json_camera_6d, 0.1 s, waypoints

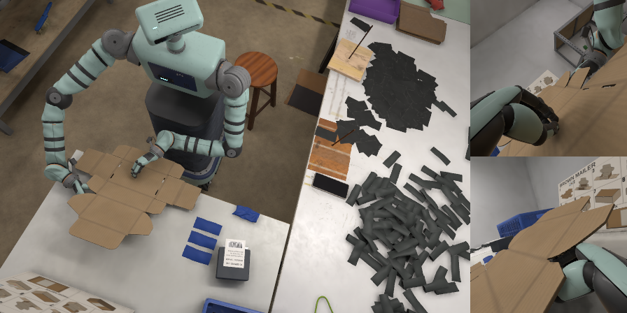R -543 153 1212, 87 16 47, 15 81 -57, 4, tips 12 31 105, 18 47 105, 4 48 106. L -425 76 1273, -50 81 29, 30 -16 94, 0, tips 14 -39 101, 18 -49 105, 3 -50 105. Base. Camera 1992, 10 -41 -91
{"right": {"position": [-0.543, 0.153, 1.212], "rotation": [0.469, -0.564, -0.680, 0.155, 0.810, -0.565], "gripper": 0.004, "thumb": [0.012, 0.031, 0.105], "index": [0.018, 0.047, 0.105], "middle": [0.004, 0.048, 0.106]}, "left": {"position": [-0.425, 0.076, 1.273], "rotation": [-0.813, -0.559, 0.161, 0.295, -0.158, 0.942], "gripper": 0.000, "thumb": [0.014, -0.039, 0.101], "index": [0.018, -0.049, 0.105], "middle": [0.003, -0.050, 0.105]}, "base": [0.000, 0.000, 0.000]}

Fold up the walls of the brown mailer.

{"right": {"position": [-0.544, 0.155, 1.211], "rotation": [0.474, -0.562, -0.678, 0.154, 0.811, -0.565], "gripper": 0.004, "thumb": [0.013, 0.031, 0.105], "index": [0.018, 0.047, 0.105], "middle": [0.004, 0.048, 0.105]}, "left": {"position": [-0.424, 0.076, 1.255], "rotation": [-0.818, -0.551, 0.166, 0.325, -0.205, 0.923], "gripper": 0.000, "thumb": [0.014, -0.045, 0.099], "index": [0.017, -0.039, 0.101], "middle": [0.003, -0.044, 0.103]}, "base": [0.000, 0.000, 0.000]}
